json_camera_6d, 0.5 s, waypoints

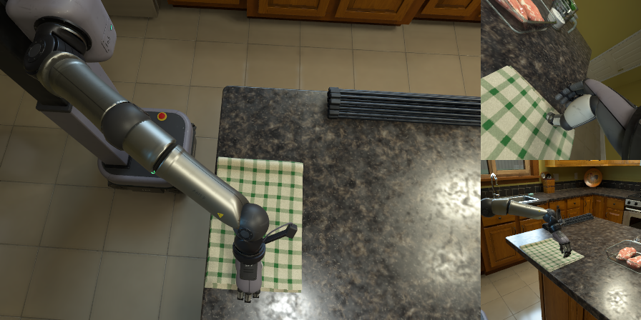R 29 269 753, 2 35 94, -7 94 -34, 30, tips 13 20 104, 18 61 105, 3 63 105, -10 64 102. Camera 1767, 0 -33 -95
{"arm": {"position": [0.029, 0.269, 0.753], "rotation": [0.997, 0.057, -0.044, -0.068, 0.937, -0.343], "gripper": 0.030, "thumb": [0.013, 0.020, 0.104], "index": [0.018, 0.061, 0.105], "middle": [0.003, 0.063, 0.105], "ring": [-0.010, 0.064, 0.102]}}

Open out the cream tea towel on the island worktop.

{"arm": {"position": [0.030, 0.273, 0.750], "rotation": [0.997, 0.054, -0.049, -0.067, 0.935, -0.348], "gripper": 0.036, "thumb": [0.012, 0.015, 0.105], "index": [0.018, 0.064, 0.106], "middle": [0.003, 0.064, 0.106], "ring": [-0.010, 0.065, 0.102]}}
